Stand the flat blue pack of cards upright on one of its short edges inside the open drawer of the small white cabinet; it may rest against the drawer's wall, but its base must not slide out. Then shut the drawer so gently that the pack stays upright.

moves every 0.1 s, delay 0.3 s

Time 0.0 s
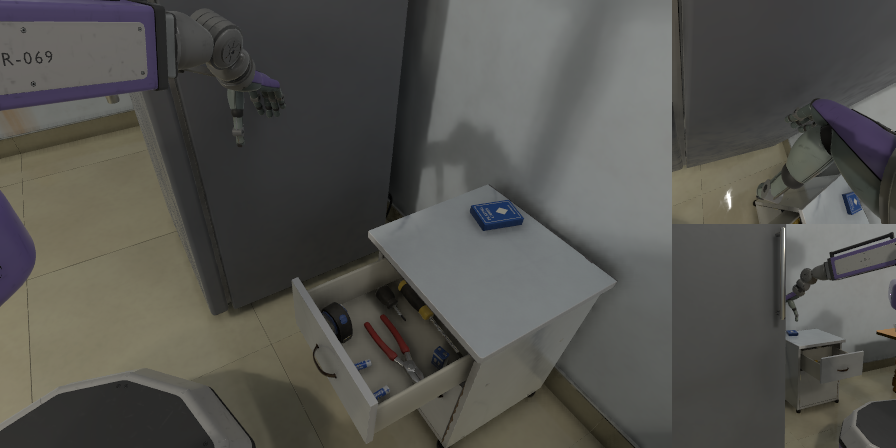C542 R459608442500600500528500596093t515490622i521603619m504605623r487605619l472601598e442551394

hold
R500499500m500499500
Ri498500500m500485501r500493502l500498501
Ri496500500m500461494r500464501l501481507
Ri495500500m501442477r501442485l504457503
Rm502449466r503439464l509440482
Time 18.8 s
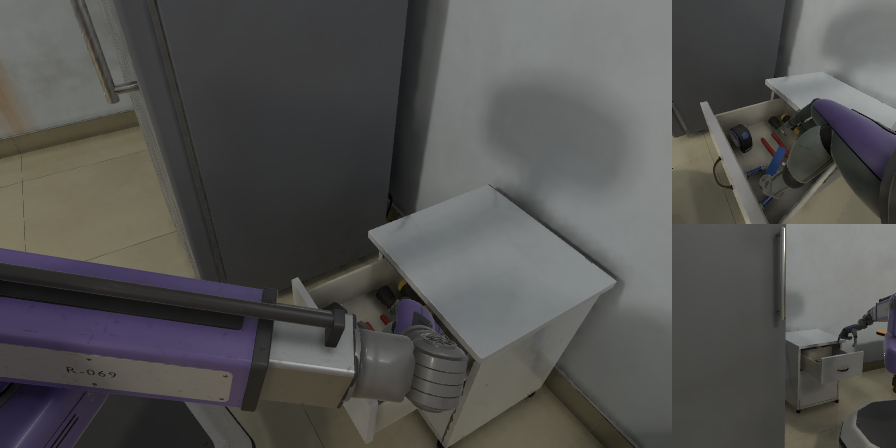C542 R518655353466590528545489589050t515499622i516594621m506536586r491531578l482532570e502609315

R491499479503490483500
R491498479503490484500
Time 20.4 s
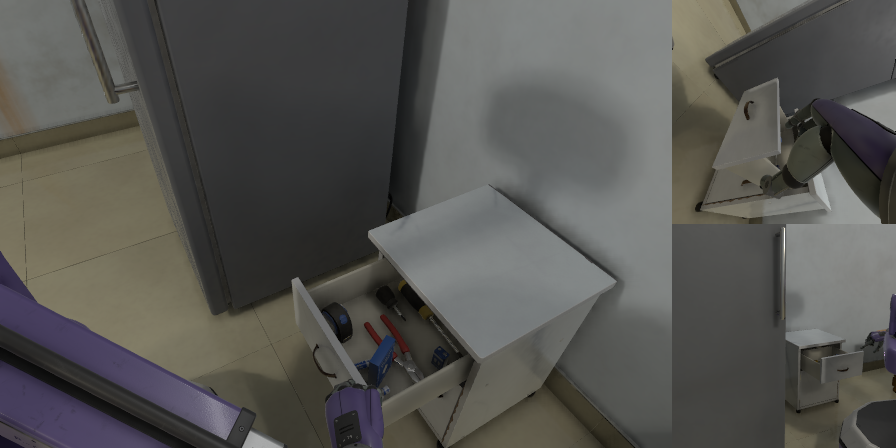C542 R508664324537581545464468588050t515499622i516594621m506536586r491531578l482532570e481619285

R500515500501496494500
hold
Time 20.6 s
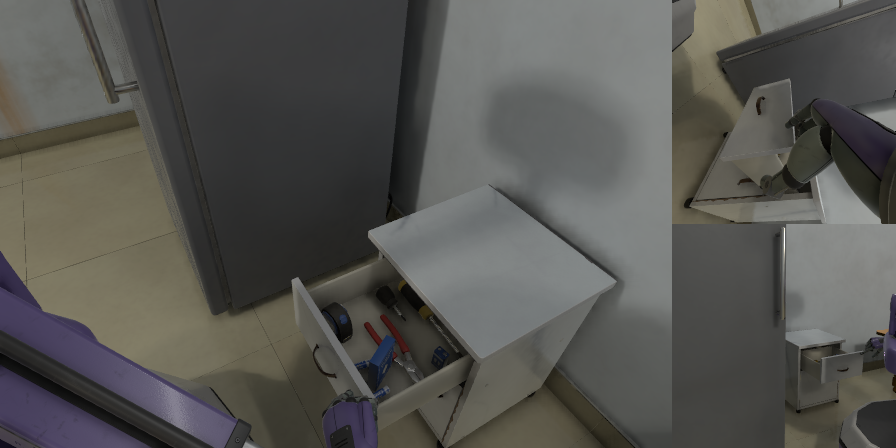C542 R509672324543576549455471584050t515499622i516594621m506536586r491531578l482532570e482627284

hold
hold
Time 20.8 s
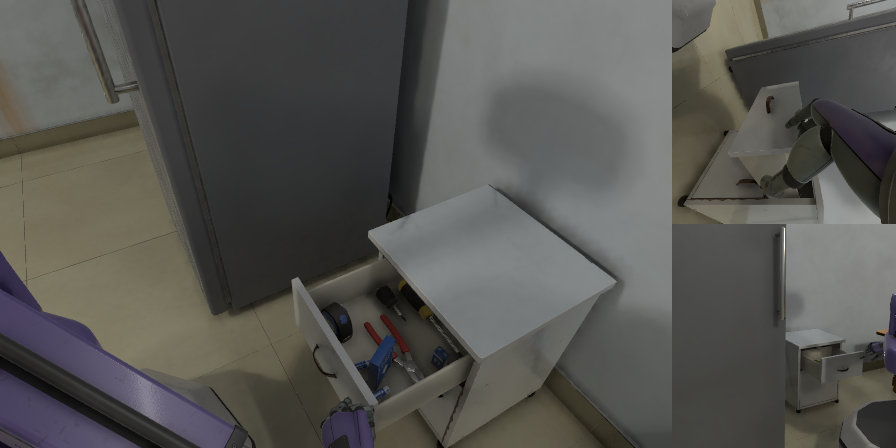C542 R509677324546572552449473582050t515499622i516594621m506536586r491531578l482532570e482632283

hold
hold
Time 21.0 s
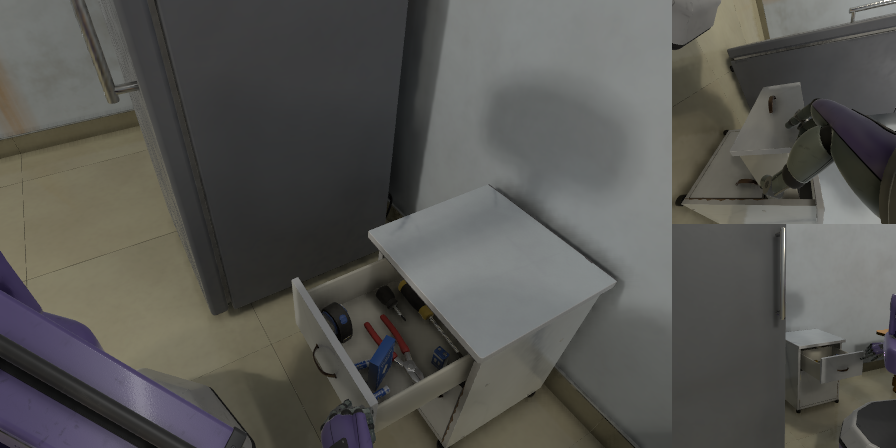C542 R509677324546572552449473582050t515499622i516594621m506536586r491531578l482532570e482634283

hold
hold
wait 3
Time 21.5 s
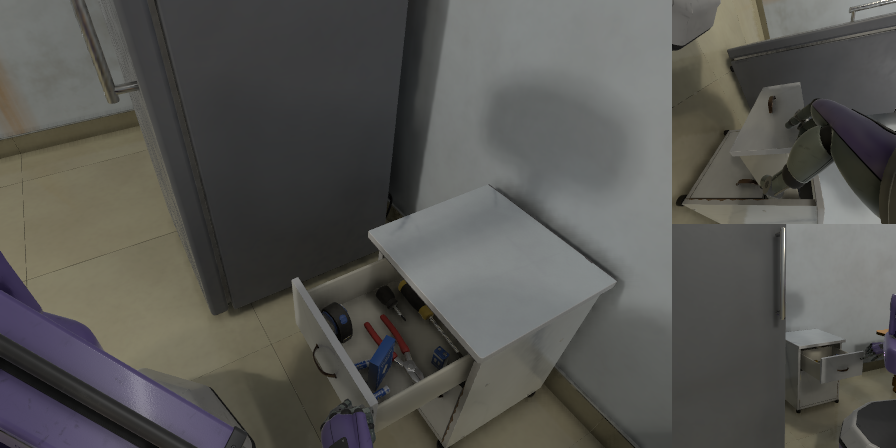C542 R509677324546572552449474582050t515499622i516594621m506536586r491531578l482532570e482634283

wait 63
R503499502499500500500
R506499504
R508500505499501500500
R509502505499501499500
R510503506499502498500
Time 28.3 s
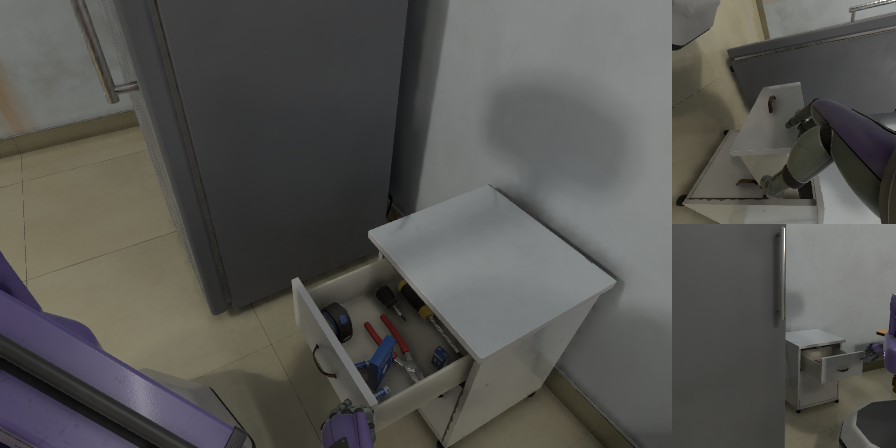C542 R509677324546572552449474582050t515499622i516594621m506536586r491531578l482532570e483633284

R513504508498502498500i499500500
R516506510498503497500
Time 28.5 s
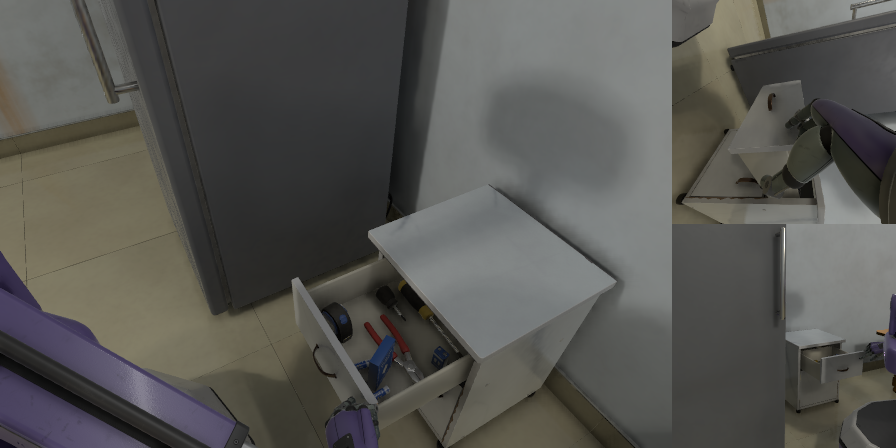C542 R511677325546573551449474582050t515499622i516594621m506536586r491531578l482532570e484633284

R519507512497504496500
R521508514497504496500
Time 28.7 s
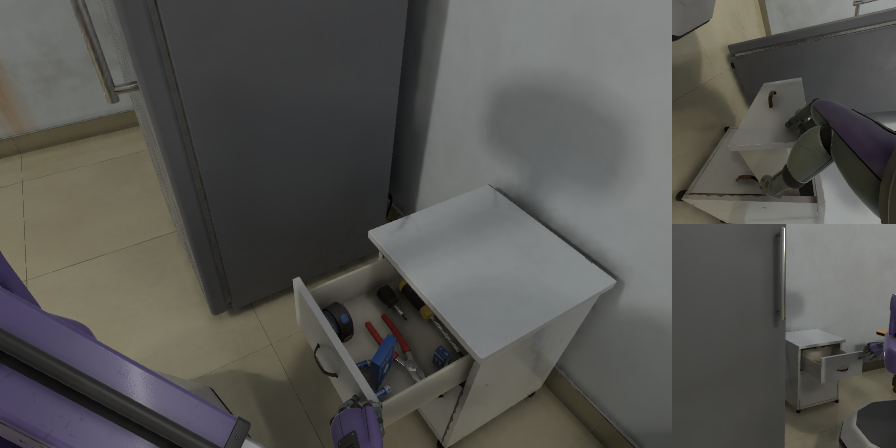C542 R513677326547572550450475583051t515499622i516595621m506536586r491531578l482532570e485634285

R524508515497505496500
R525508515497505495500i499498500
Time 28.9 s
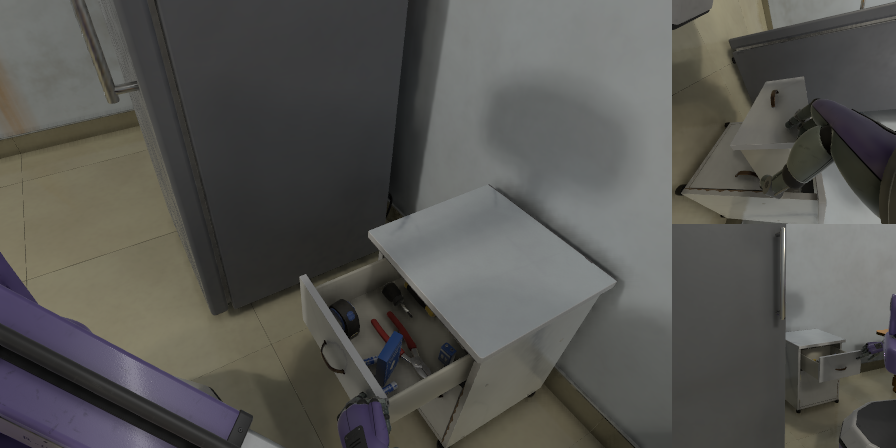C542 R517679328550572548451478584051t515499622i516595621m506536586r491531578l482532570e487634287

R525508515497505495500i499497501
R524509515497505495500
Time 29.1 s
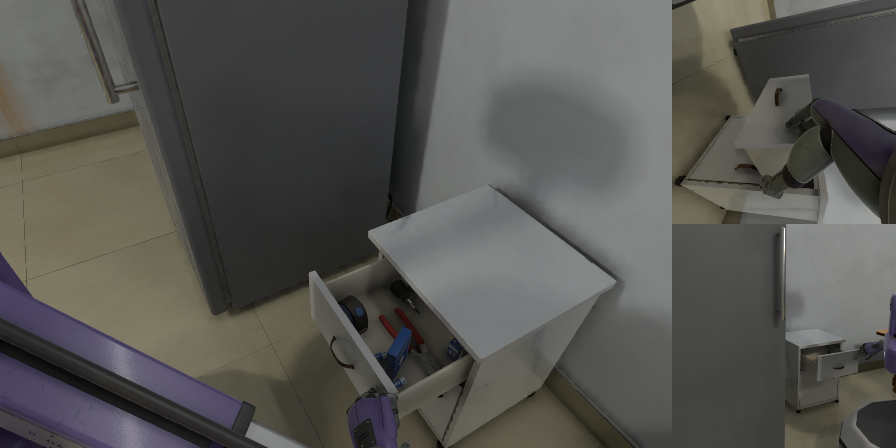C542 R521680330553572545452481586051t515499622i516596621m506536586r491531578l482532570e489635290

R525509516496505495500i499497500
R525509516496505495500i499497500
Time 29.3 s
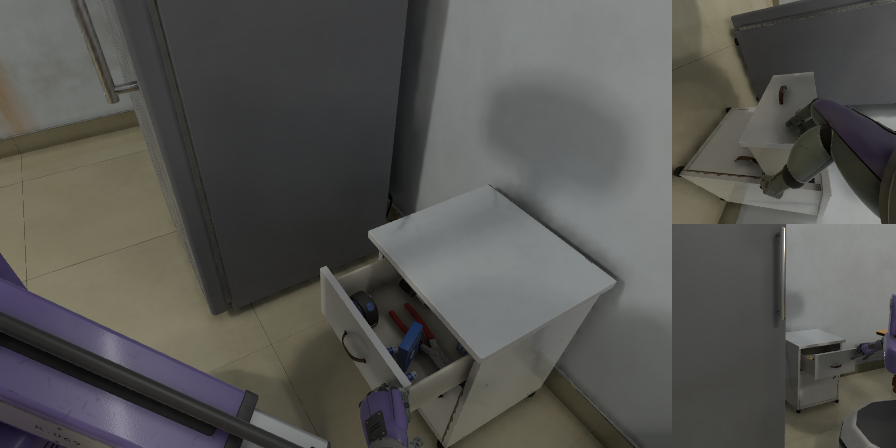C542 R527682333556571542455484588051t515499622i516596621m506536586r491531578l482532570e492636293

R524509515497505495500
R524509515497505495500i499497500
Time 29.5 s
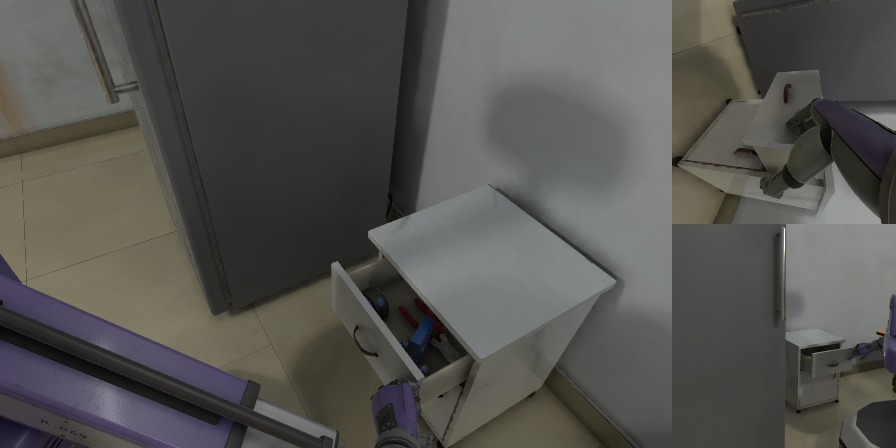C542 R531683335559570540456486589051t515499622i516596621m506536586r491531578l482532570e495638297

R524508516497505495500i499496501
R522508515497505496500i499495501
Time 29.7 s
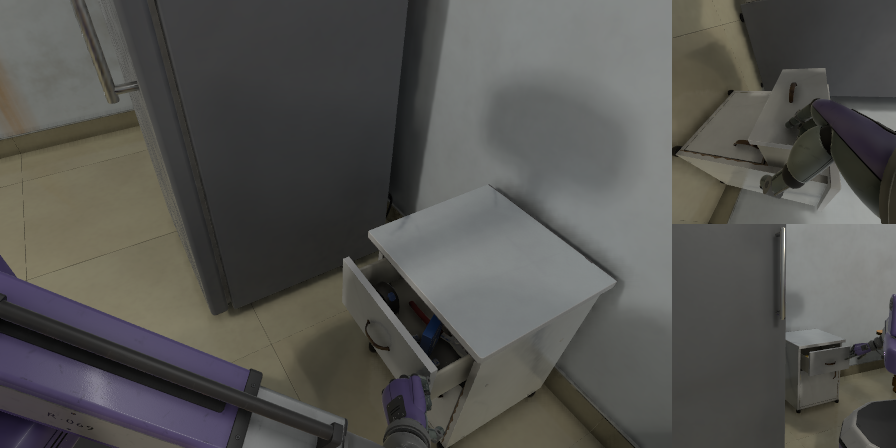C542 R537686339563569535459491591051t515499622i515594621m506536586r491531578l482532570e498639301

R520507513497505496500i500494501
R517505511
